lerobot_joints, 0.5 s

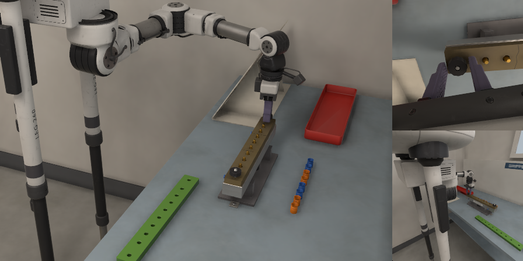R joints -80 93 90 104 88 89 150, 680 237 121, 1 1 -100, 11 -99 -1, 37. Torso joints 667. Base. Camera 919 -1130 797, -28 83 -47, 94 34 3
{"j1.pos": -80.3, "j2.pos": 92.9, "j3.pos": 89.9, "j4.pos": 104.4, "j5.pos": 88.0, "j6.pos": 89.4, "j7.pos": 149.6, "grip.pos": 33, "t1.pos": 667.2, "forward.pos": 0.0, "left.pos": 0.0, "turn_left.pos": 0.0}

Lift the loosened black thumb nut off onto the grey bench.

{"j1.pos": -80.3, "j2.pos": 93.1, "j3.pos": 90.0, "j4.pos": 104.2, "j5.pos": 87.6, "j6.pos": 89.3, "j7.pos": 137.4, "grip.pos": 0, "t1.pos": 667.2, "forward.pos": -0.1, "left.pos": 0.1, "turn_left.pos": 0.0}
